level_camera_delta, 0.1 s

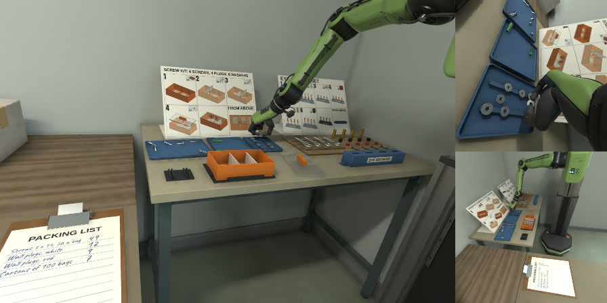R 174 323 1015, 15 92 36, -99 11 12, 4, tips 18 32 107, 19 58 107, 6 44 65, -10 42 57. Base. Camera 1156, 4 37 93, 99 -11 0

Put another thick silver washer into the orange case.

R495485459507511508496t500505497i501495498m500501498r499501499 B500500500
